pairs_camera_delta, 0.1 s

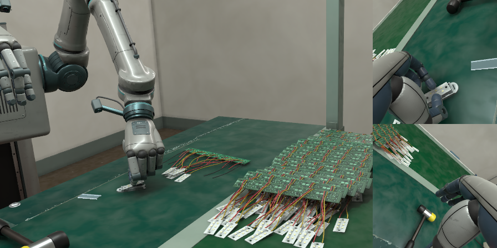R -292 -50 699, 8 97 25, 76 10 -64, 93, tips 15 -10 122, 21 103 119, 4 105 123, -13 105 119, -28 101 98. L -104 125 858, -3 98 22, -23 -22 95, 0, tips 18 -35 105, 19 -59 105, 7 -33 72, -8 -29 66, -17 -31 59. Camera 331, -8 -97 -25

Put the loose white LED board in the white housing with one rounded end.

R: position x=+0 y=+0 z=+0 | L: position x=+0 y=+2 z=+1 rotation rx=-0.1 ry=-0.1 rz=+0.0 grip=+1 thumb thumb_x=+0 thumb_y=-4 thumb_z=-3 index index_x=+1 index_y=+5 index_z=-3 middle middle_x=+0 middle_y=+0 middle_z=+0 ring ring_x=-1 ring_y=+0 ring_z=-2 little little_x=+1 little_y=+0 little_z=+1
